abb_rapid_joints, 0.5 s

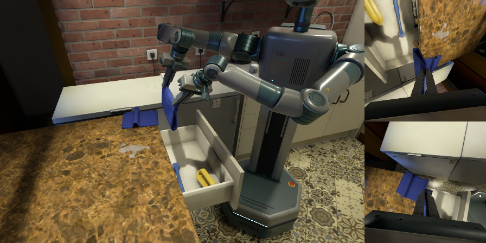R joints 134 82 -120 133 86 -114 -3, 392 -534 410, 1 -42 -91, -74 60 -29, 7. L joints 79 -16 -66 71 -99 70 -53, 527 -395 410, -9 -67 -73, 74 -54 40, 7. Torso joints 711. Camera 1246 28 859, -73 -40 -55, -47 88 -1
T_ROB_R: MoveAbsJ [134.1,81.7,-120.1,132.9,85.8,-113.9,-2.6], vmax, fine, tool0;
T_ROB_R: g_MoveTo 6.9;
T_ROB_L: MoveAbsJ [78.7,-16.2,-65.7,71.4,-98.5,70.2,-52.6], vmax, fine, tool0;
T_ROB_L: g_MoveTo 6.7;
Set_torso [710.5];

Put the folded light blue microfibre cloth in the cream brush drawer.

T_ROB_R: MoveAbsJ [135.4,81.8,-122.6,133.2,85.2,-112.9,-2.3], vmax, fine, tool0;
T_ROB_R: g_MoveTo 7.2;
T_ROB_L: MoveAbsJ [77.6,-16.4,-65.3,71.3,-99.6,70.5,-53.1], vmax, fine, tool0;
Set_torso [679.9];
